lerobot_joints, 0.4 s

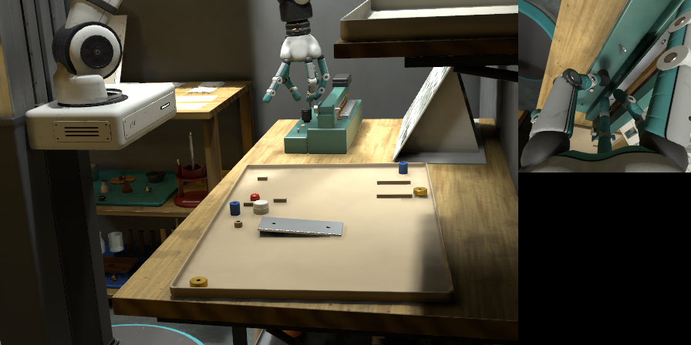R joints -46 24 105 -4 48 71, 443 374 108, 7 0 -100, 92 -38 7, 31, tips 0 -24 147, 113 -37 129, 13 19 146, -14 19 147, -113 -36 130. Torso joints 563. Base. Camera 762 -1355 438, -24 93 -29, 97 23 -6
{"j1.pos": -45.6, "j2.pos": 24.4, "j3.pos": 104.7, "j4.pos": -3.8, "j5.pos": 47.9, "j6.pos": 70.7, "grip.pos": 20, "thumb_x.pos": 0.0, "thumb_y.pos": -23.6, "thumb_z.pos": 146.9, "index_x.pos": 113.0, "index_y.pos": -37.0, "index_z.pos": 129.0, "middle_x.pos": 13.4, "middle_y.pos": 19.0, "middle_z.pos": 146.4, "ring_x.pos": -14.0, "ring_y.pos": 19.4, "ring_z.pos": 146.9, "little_x.pos": -112.5, "little_y.pos": -36.2, "little_z.pos": 129.6, "t1.pos": 562.8, "forward.pos": 0.0, "left.pos": 0.0, "turn_left.pos": 0.0}

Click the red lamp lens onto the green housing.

{"j1.pos": -43.1, "j2.pos": 19.7, "j3.pos": 108.6, "j4.pos": -3.5, "j5.pos": 48.6, "j6.pos": 66.0, "grip.pos": 19, "thumb_x.pos": 0.0, "thumb_y.pos": -22.5, "thumb_z.pos": 146.9, "index_x.pos": 113.3, "index_y.pos": -36.7, "index_z.pos": 128.6, "middle_x.pos": 13.5, "middle_y.pos": 18.0, "middle_z.pos": 147.3, "ring_x.pos": -13.0, "ring_y.pos": 18.4, "ring_z.pos": 146.9, "little_x.pos": -112.6, "little_y.pos": -36.2, "little_z.pos": 129.5, "t1.pos": 562.8, "forward.pos": 0.0, "left.pos": 0.1, "turn_left.pos": 0.0}
